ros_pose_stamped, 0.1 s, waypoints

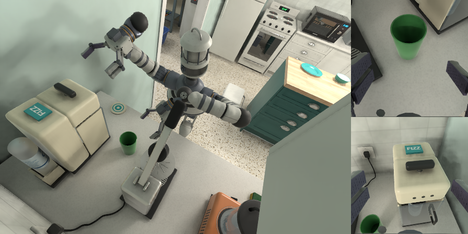R 494 -236 412, 90 -13 -41, -14 -99 0, 120. L 454 -36 149, 59 -38 -71, -52 -86 3, 109. Camera 813 171 782, -61 -16 -78, -46 87 18
right_pose: {position: {x: 0.4943, y: -0.2362, z: 0.4120}, orientation: {x: 0.836, y: -0.060, z: 0.544, w: 0.039}}
right_gripper: {position: 0.1197}
left_pose: {position: {x: 0.4536, y: -0.0363, z: 0.1493}, orientation: {x: 0.893, y: -0.243, z: 0.362, w: 0.116}}
left_gripper: {position: 0.1090}

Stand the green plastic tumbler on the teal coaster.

right_pose: {position: {x: 0.4945, y: -0.2364, z: 0.4121}, orientation: {x: 0.836, y: -0.060, z: 0.544, w: 0.038}}
right_gripper: {position: 0.1189}
left_pose: {position: {x: 0.4654, y: -0.0438, z: 0.1433}, orientation: {x: 0.877, y: -0.256, z: 0.386, w: 0.124}}
